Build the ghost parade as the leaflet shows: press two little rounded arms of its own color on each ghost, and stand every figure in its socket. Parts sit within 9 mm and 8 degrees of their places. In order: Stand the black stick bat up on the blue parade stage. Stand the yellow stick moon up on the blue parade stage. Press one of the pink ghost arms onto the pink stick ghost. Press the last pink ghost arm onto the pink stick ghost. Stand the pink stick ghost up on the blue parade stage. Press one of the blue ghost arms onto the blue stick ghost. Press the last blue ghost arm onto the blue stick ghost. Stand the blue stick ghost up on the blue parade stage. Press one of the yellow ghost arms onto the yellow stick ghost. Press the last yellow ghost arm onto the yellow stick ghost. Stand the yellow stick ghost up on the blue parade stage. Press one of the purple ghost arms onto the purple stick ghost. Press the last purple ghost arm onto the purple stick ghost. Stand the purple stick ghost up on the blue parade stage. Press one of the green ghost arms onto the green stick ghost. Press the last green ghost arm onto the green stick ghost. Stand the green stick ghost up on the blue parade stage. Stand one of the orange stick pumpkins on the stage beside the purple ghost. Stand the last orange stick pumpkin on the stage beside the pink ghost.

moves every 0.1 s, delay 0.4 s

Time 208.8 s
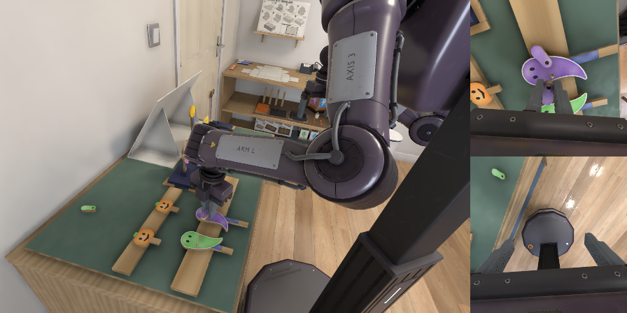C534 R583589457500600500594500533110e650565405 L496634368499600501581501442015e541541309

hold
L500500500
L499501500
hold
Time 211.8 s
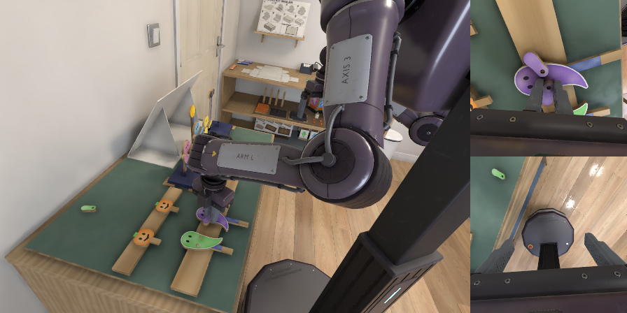C534 R583589457500600500594500533110e650565404 L497640368501600500581500441015e540543311

hold
L501500499
hold
hold
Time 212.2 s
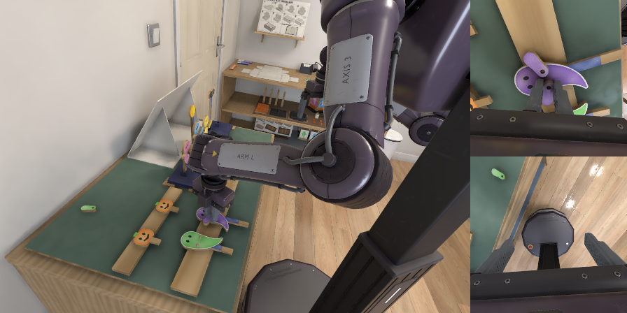C534 R583589457500600500594500533110e650565405 L497640369501600500581500441015e540543311

hold
hold
L501501499
L501502499
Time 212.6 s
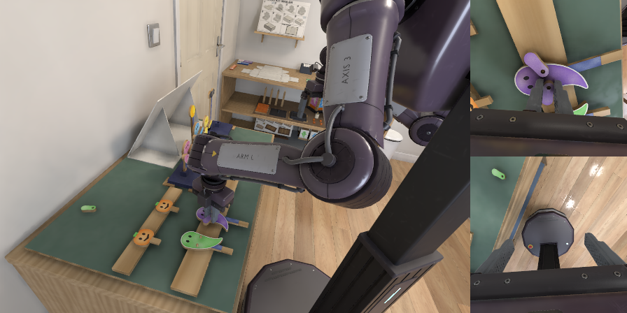C534 R583589457500600500594500533110e650565404 L497640369501600500581500441015e540543311

L501503499
hold
L501504499
L501505499
L500500499500500500500
L501500499
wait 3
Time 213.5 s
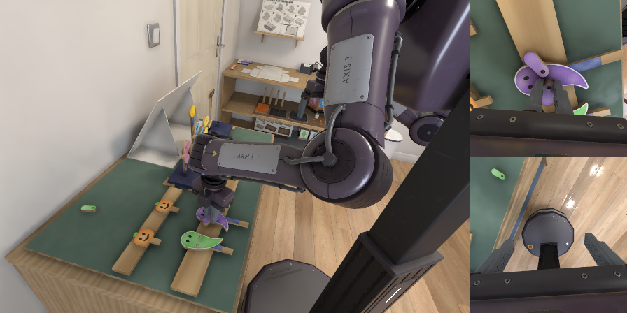C534 R583589457500600500594500533110e650565405 L497640369500600500581500441015e540543311

hold
L501500500500500500515
L502500500500500500506
L502499500
hold
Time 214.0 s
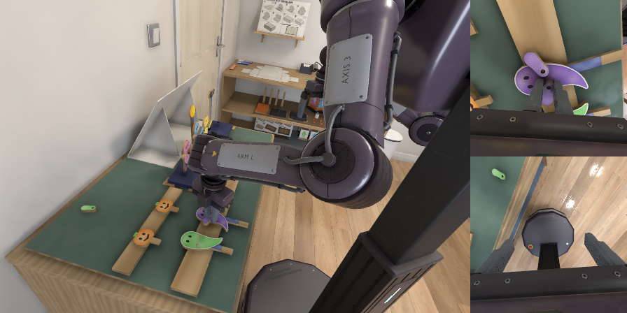C534 R583589457500600500594500533110e650565405 L497640368500600500581500441015e540542310

L501499499
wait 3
L501498500
L500497500
hold
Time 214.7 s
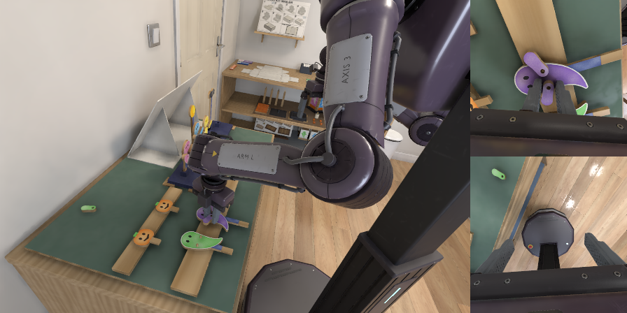C534 R583589457500600500594500533110e650565405 L497640368500600500581500441021e540542310

hold
L501499500500500500479
hold
hold
hold
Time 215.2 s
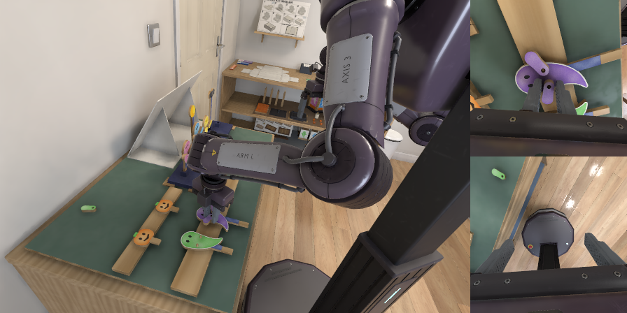C534 R583589457500600500594500533110e650565404 L497639368500600500581500441021e540542310

hold
hold
hold
hold
L501500499
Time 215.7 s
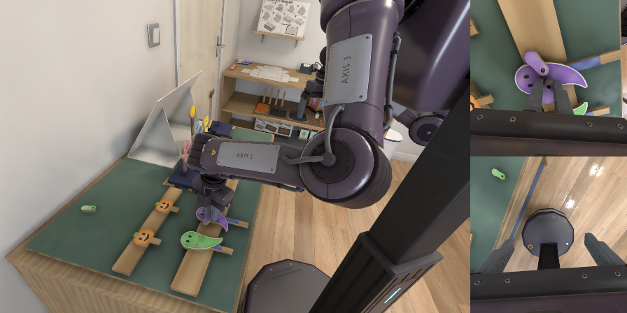C534 R583589457500600500594500533110e650565405 L497639368500600500581500441015e540542310

L501501499
hold
L501501500
L501501500
L501502500
L501503499
hold
L501499500
hold
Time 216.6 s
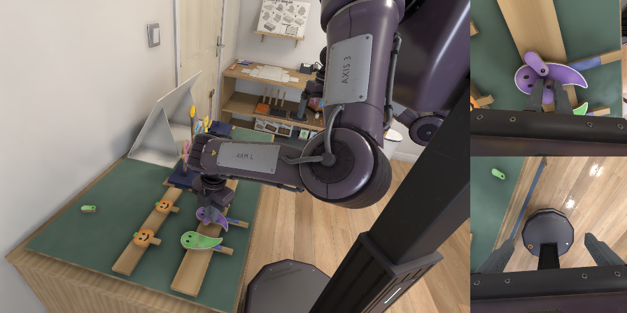C534 R583589457500600500594500533110e650565405 L497639368500600500581500441015e540542310

hold
hold
hold
hold
hold
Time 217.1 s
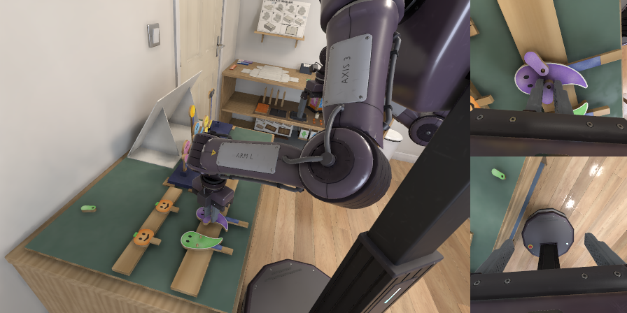C534 R583589457501600500594500533110e650565405 L497639369501600500581500441015e540543310

L501500499500500500514
L501500499500500500511
hold
hold
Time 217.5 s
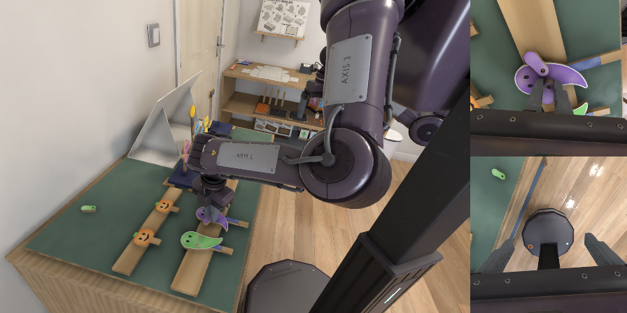C534 R583589457500600500594500533110e650565404 L497639369500600500581500441015e540542310

hold
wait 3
L501492500
L500486500500500500534
L501488500500499500500
